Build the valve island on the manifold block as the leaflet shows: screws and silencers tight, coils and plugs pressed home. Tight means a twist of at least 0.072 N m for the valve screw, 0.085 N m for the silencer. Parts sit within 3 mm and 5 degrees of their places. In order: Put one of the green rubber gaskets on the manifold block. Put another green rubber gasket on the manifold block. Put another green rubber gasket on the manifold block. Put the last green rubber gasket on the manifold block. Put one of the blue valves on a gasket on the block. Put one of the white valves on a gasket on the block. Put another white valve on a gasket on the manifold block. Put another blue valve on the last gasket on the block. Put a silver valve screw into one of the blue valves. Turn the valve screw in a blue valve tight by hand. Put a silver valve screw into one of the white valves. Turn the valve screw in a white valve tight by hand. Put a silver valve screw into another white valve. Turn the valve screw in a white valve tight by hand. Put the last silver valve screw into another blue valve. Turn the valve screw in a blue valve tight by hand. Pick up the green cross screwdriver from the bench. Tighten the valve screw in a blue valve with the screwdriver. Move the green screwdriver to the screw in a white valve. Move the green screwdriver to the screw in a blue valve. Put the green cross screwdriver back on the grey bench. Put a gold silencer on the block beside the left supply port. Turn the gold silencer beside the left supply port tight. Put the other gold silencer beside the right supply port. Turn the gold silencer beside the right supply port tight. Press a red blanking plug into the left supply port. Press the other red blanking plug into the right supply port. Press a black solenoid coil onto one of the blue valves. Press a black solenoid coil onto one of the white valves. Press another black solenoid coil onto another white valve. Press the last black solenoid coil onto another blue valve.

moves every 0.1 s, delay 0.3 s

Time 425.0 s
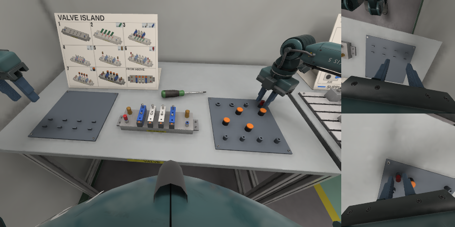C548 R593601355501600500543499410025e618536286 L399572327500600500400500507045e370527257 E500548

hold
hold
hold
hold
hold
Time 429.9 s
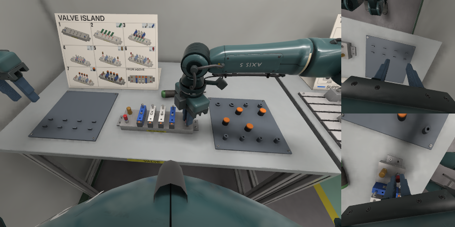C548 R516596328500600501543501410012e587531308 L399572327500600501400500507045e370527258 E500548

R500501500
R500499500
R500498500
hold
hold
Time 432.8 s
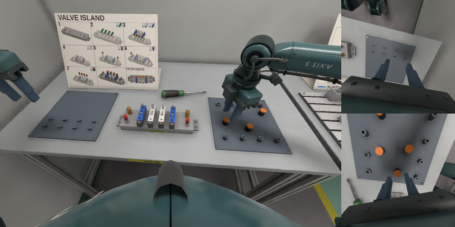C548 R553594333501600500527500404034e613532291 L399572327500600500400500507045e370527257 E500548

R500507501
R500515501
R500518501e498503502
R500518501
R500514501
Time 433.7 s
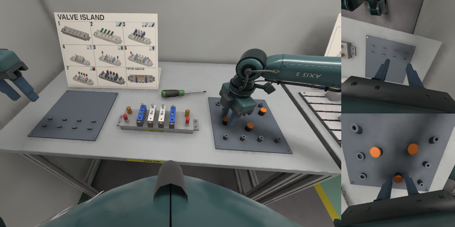C548 R553603333501600500527500404034e612534292 L399571327500600500400500507045e370527257 E500548

R500500500500500500477
hold
hold
hold
hold
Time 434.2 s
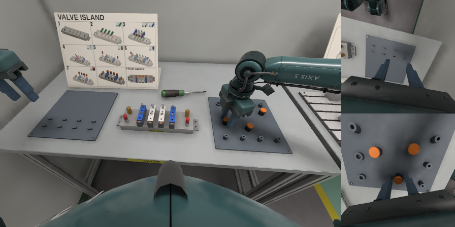C548 R553603333501600500527500404030e612535292 L399571327500600500400500507045e370527257 E500548

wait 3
R500490500
R498478500
R494466501
R487460501
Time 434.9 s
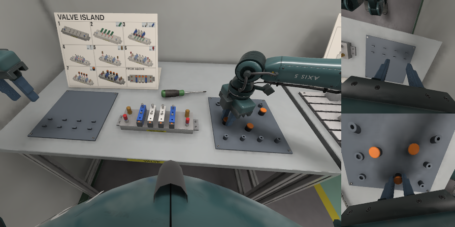C548 R553603333501600500527500404021e612535292 L399571327500600500400500507045e370527257 E500548

R476461502
R465467504
R457478505
R453489505
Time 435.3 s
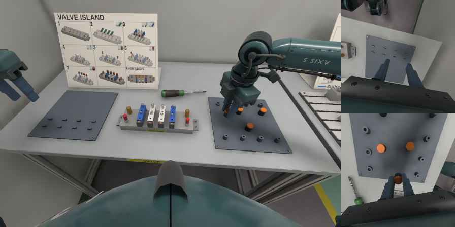C548 R550590334501600500527500404021e611529292 L399571327500600500400500507045e370527257 E500548

R450495506500500501500
R449499506e458494520
R449500505
R449500505
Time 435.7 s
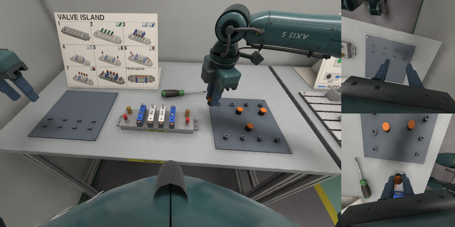C548 R532580336501600500527500404021e598524302 L399571327499600500400499507045e370527257 E500548

R449501505
R449501506
R449501506
R451502505
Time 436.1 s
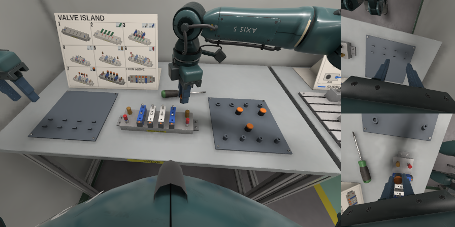C548 R510580338500600500527500404021e578523310 L399572327499600500400499507045e370527257 E500548

R456504504
R464507504
R479510503
R492512502
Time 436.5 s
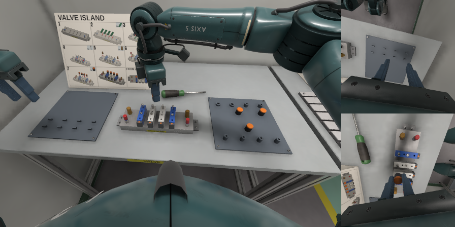C548 R488580341501600500527500404021e556524312 L399572327499600500400499507045e370527257 E500548

R499508501
hold
hold
R500500500
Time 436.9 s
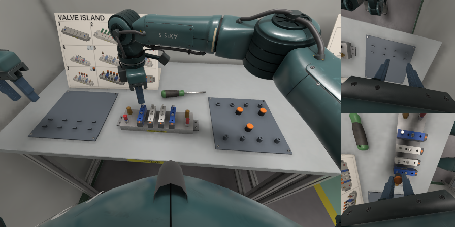C548 R477584342500600500527500404021e545527311 L399572327500600500400500507045e370527257 E500548

R500501501
R500503502
R501505502
R501505501
R500505500
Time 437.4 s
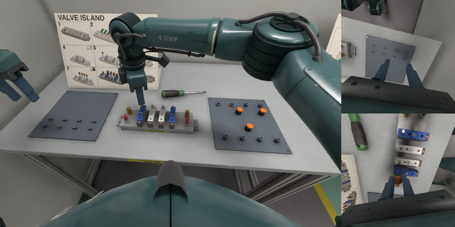C548 R477585342500600500527500404021e545528311 L399572327500600500400500507045e370527257 E500548

R500505500
R500505500
R500505500
R500504500
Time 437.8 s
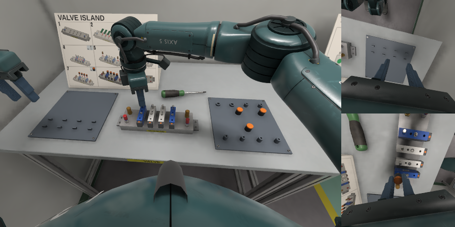C548 R477587343500600500527500404021e545529312 L399572327500600500400500507045e370527257 E500548

R500505500
R499505500
R499505500
R500505500
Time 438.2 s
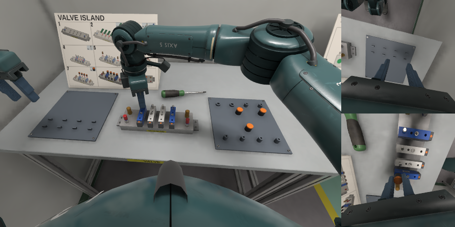C548 R478590343500600500527500404021e545530312 L399572327500600500400500507045e370527257 E500548

R500505500
R500507500
R500509500
R500511500
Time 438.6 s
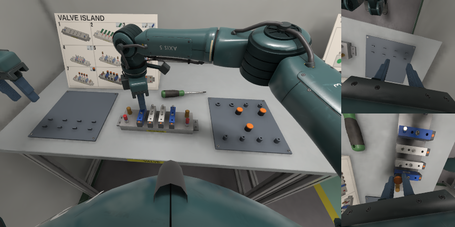C548 R477591343500600501527501404021e545531312 L399572327500600501400500507045e370527257 E500548

R500513500
hold
hold
R499506500
R499501500
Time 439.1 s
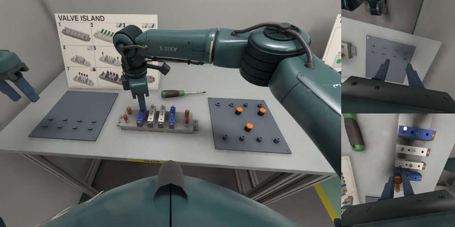C548 R477591343500600501527501404021e545531312 L399572327499600501400499507045e370527258 E500548

R499499500
R499498500
hold
hold
R500500500
